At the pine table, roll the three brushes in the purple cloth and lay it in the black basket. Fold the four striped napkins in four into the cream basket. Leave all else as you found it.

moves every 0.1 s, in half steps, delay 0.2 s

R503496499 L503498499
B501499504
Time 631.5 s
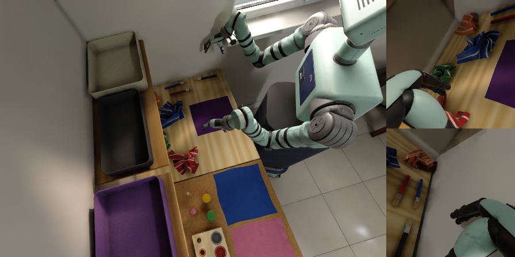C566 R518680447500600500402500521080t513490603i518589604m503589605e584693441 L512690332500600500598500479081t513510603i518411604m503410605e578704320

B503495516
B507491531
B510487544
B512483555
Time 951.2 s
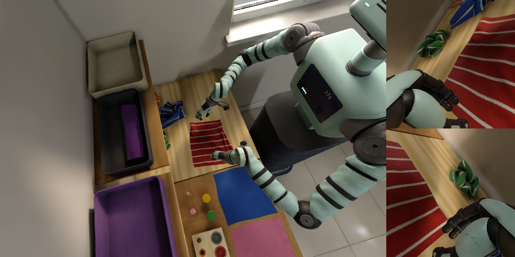C566 R499719364500600499408500462022t513522605i518557606m504558605e561683435 L515719304501600500597500477022t513478604i518443605m503443606e586672240

R469502492499516502500 L436496495499474502500
R475506494499514502500 L451504496499480502500
R481510494499514502500 L465510497499484502500
R483510494501514503500 L472514497499486502500
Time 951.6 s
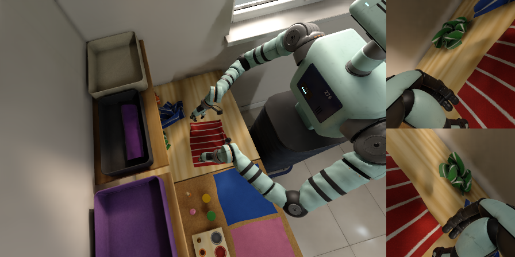C566 R492720362500600499404500473022t513522605i518557606m504558605e558684428 L500719303501600500600499497023t513478604i518443605m503443606e578673249

R483510494502514501500 L474514495499488502500
R481512494500514500500 L474512495499488502500
R482510496500512500500 L474512495499490502500
R490504499499508502500 L486508497499494502500
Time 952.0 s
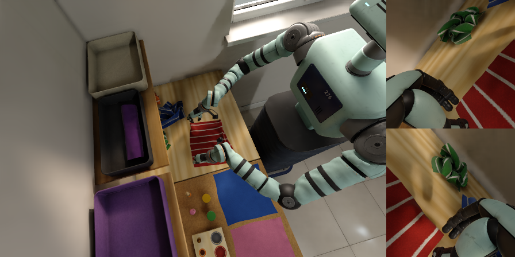C566 R487724360500600500401500484022t513522605i518557606m504558605e556685423 L493723302500600500600500507023t513478604i518443605m503443606e575673255

hold
hold
L502496501500500500500
hold
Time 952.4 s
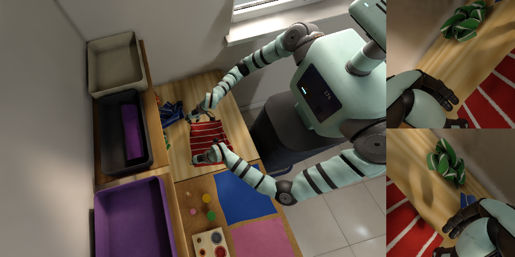C566 R485725360499600500401499489022t513522605i518557606m504558605e556686420 L490725301500600500599500511023t513478604i518443605m503443606e573673258

hold
R525496500t500497500i500503500m500502501 L528496503t500502500i500498500m500498499
R550494502t500496500i500504500m500503501 L555494506t500504500i500496500m500496499
R561492502 L564494505e532516473
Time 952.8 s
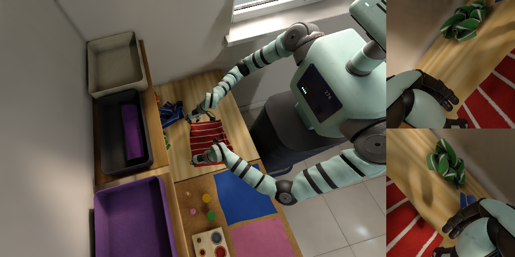C566 R486725360499600500401499489022t513522605i518557606m504558605e556686420 L491725302500600500599500511023t513478604i518443605m503443606e573673259

R561494502500502500500m500502500 L564494505500502500500e530512474
R559496501 L563496507
R558498503 L561496508
R558498503501502498500 L559494505
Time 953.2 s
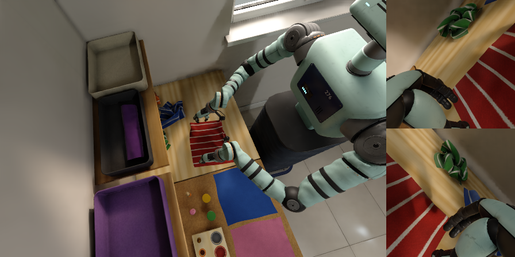C566 R498724360499600499401499490029t512518605i518561606m504561606e563690423 L504724303499600500599501510030t513482604i518439606m503439605e580677253

R554496502 L558492505501502498500
R534496501 L537494504
hold
hold
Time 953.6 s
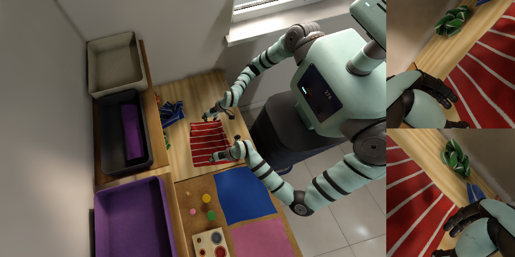C566 R510724361499600499400499491030t512518605i518561606m504561606e572693425 L517723304499600500600500509030t513482604i518439606m503439605e588681249

hold
hold
hold
R504510499 L503510499
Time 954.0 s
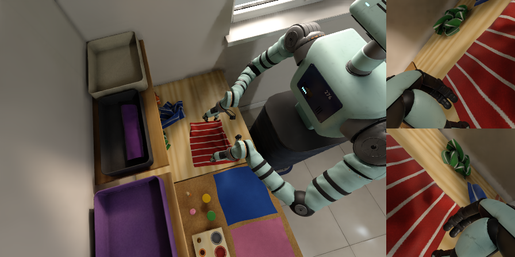C566 R510724361500600500400500491030t512518605i518561606m504561606e573694425 L517723304500600500600500509030t513482604i518439606m503439605e589681249

R504522499 L501524498
R504526499e498498506 L501526498
R504526499 L503526499e500500500
R503522499 L502522501
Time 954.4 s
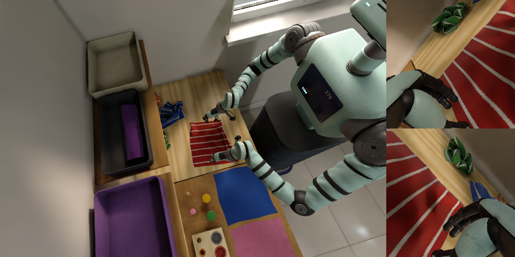C566 R511728361500600500400500491030t512518605i518561606m504561606e574694425 L517727304500600500600500509030t513482604i518439606m503439605e589682250

R502516501 L502518501
R504514499 L504514499
R503510499 L503508499
R502504501 L501504498
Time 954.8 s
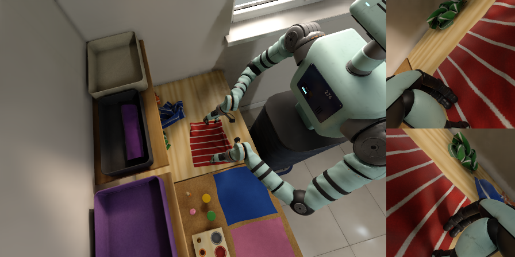C566 R511733361500600500400500491030t512518605i518561606m504561606e574694426 L517732304500600500600500509030t513482604i518439606m503439605e589682250

hold
hold
Rt501503500i500496500m500497500 L500502500t500497500i500503500m500502500
Rt500505500i500494500m500495500 Lt500495500i500505500m500504500
Ri500494500m500495500 L502502501i500505500
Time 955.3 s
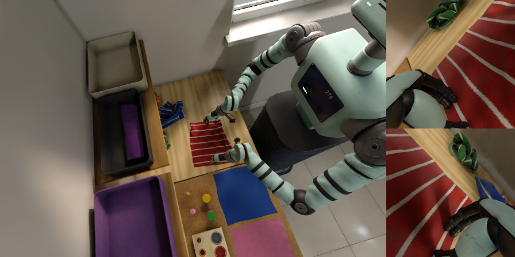C566 R511733361500600499400500490029t512519604i518561606m504561605e574694426 L517733304500600500600500509030t513482604i518440605m503439605e590683250

R501504498i500493500m500495500 Lt500495500i500505500m500504500
Rt501505500i500493500m500495500 Lt500496500i500505500m500504500
R502504501i500493500m500495500 Lt500496500i500505500m500504500
Rt501505500i500493500m500495500 L501504503t500496500i500506500m500504501
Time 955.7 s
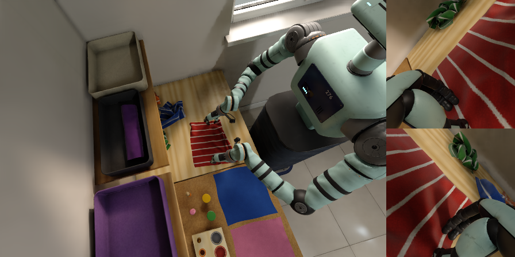C566 R511733360500600499400500491020t512521604i518554606m504555605e574694426 L517733304500600500600500509022t513478604i518444605m503444605e590683250

R502504501t501505500i500492499m500495500 Lt500496500i500506500m500504501
Rt500505500i500492499m500495500 L502504501t500495500i500506500m500505500
R503504499t500506500i500492499m500494500 Lt500495500i500507500m500506500
Rt501501500i500493499m500494500 Lt500495500i500507500m500506500
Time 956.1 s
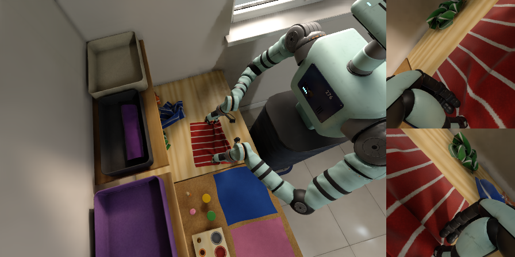C566 R511733360499600499400499491011t512525605i518548606m504549606e574694426 L517732304499600500600500509013t513475605i518449606m503449606e589683251

Ri500494499m500494500 Lt500495500i500508499m500505500
Rm500494500 Lt500495500i500508498m500506500
Rm500494499 Lt500495500i500507498m500506500
Rt501507499i499497499m500499499 Lm500506500
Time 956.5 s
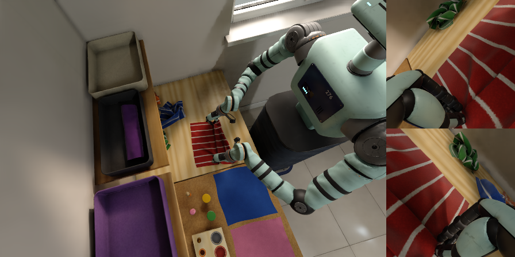C566 R511733360500600500400500490002t512526605i518539604m504542606e574694426 L516732304499600500600501509001t513470605i518456606m503455605e589683251

Rt502511497i499495498m500500498 Lt500496499m500501499
R500504500 Lt501490497i499506498m500503498
Rt502511497m500499499 Lt501487496i499507497m501504498
Lt501488496
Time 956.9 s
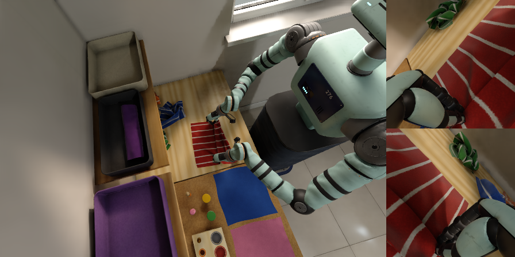C566 R511733360500600500400500490000t512528604i518538604m504540604e574694426 L517732305500600500600500509000t513468605i518461605m503459606e589683251

hold
Rt502509498 Lm500504498
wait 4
R500500500 L501500498
R500496500 L501494498
R500490500 L501490498
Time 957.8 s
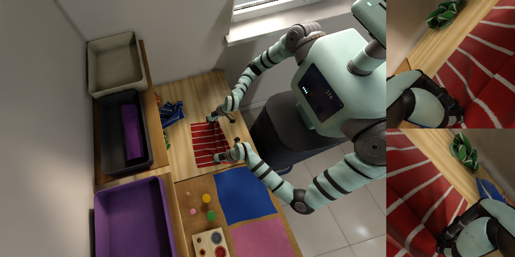C566 R511733360500600500400500490000t512530604i519538604m504539604e574694426 L517732305500600500600500509000t512467605i518462604m503459605e589683251

R502486501 L503488499
R504486501m500499500 L503486499
R502486501 L502486501
R500486500t502506498 L502488501
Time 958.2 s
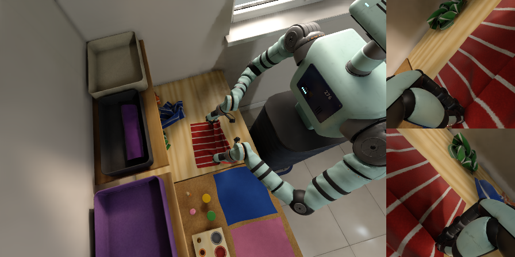C566 R511732360500600500400500491000t512533604i518537604m504540604e574694426 L516731304500600500600500509000t512467605i518462604m503459605e590683250

R500486500 L502486501
R496472501500496500500i499499499m500499499 L500472500
R490458499500494500500 L498458499500498500500
R489452496500494500500e475490498 L498452499
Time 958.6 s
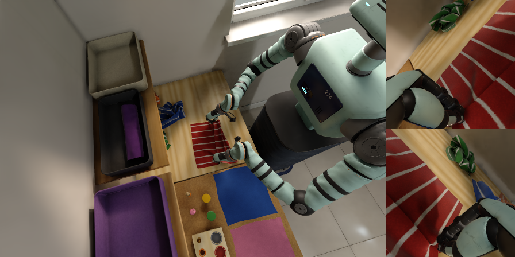C566 R511729360500600500400500490000t511533604i518537604m504540604e574694425 L517728304500600500600500509000t512467605i518462604m503459605e589682250

R489450496500492500500 L498452499500498500500
R489450496500492500500i499497499m500499500 L496452499e484486497
R486450497500494500500 L496452499500498500500e482486496
R488452498502494501500 L496452499
